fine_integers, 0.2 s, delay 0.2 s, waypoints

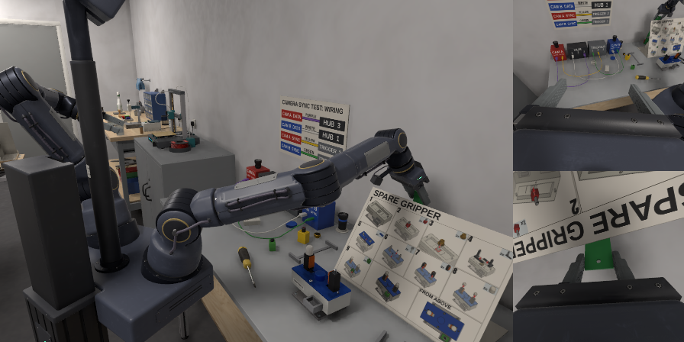R 607 -645 1117, 46 -36 -82, 63 78 1, 48. L 251 340 1284, 69 -58 -43, -66 -75 -5, 110. Base. Camera -445 -787 1497, 78 55 -30, 58 -81 0
60666,-64466,111664,8457,23995,-2617,4776,25074,33968,128410,22436,-8877,14391,11000,0,0,0

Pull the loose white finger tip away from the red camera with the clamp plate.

60666,-64466,112064,8500,24053,-2591,3786,25656,33154,128410,22425,-8872,14405,11000,9,-31,0
